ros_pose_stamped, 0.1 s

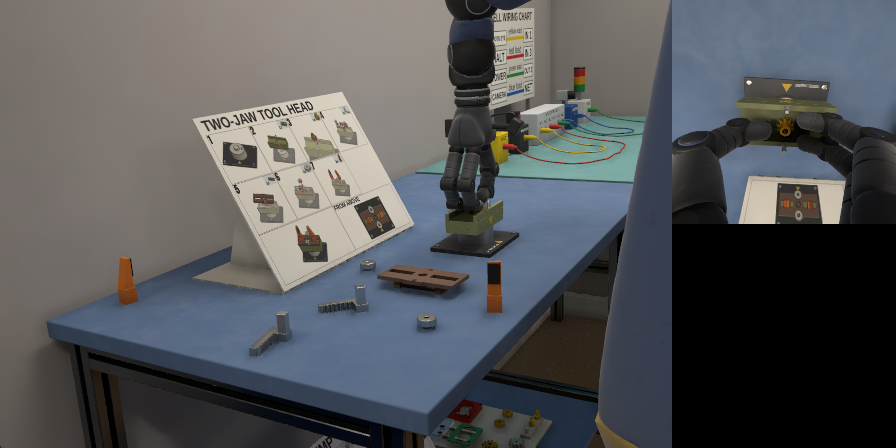R 780 -276 928, 0 0 -100, -42 91 0, 30, tips 0 -26 159, 15 24 160, -15 27 160. Camera -172 577 1233, 83 -50 -25, -53 -85 -7
pose: {position: {x: 0.7802, y: -0.2757, z: 0.9277}, orientation: {x: -0.215, y: 0.977, z: -0.002, w: 0.000}}
gripper: {position: 0.0296}
thumb: {thumb_x: 0.0000, thumb_y: -0.0263, thumb_z: 0.1585}
index: {index_x: 0.0152, index_y: 0.0244, index_z: 0.1598}
middle: {middle_x: -0.0152, middle_y: 0.0271, middle_z: 0.1600}

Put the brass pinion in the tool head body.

pose: {position: {x: 0.7806, y: -0.2756, z: 0.9373}, orientation: {x: -0.215, y: 0.977, z: -0.001, w: 0.000}}
gripper: {position: 0.0290}
thumb: {thumb_x: 0.0000, thumb_y: -0.0265, thumb_z: 0.1585}
index: {index_x: 0.0152, index_y: 0.0245, index_z: 0.1597}
middle: {middle_x: -0.0152, middle_y: 0.0262, middle_z: 0.1608}
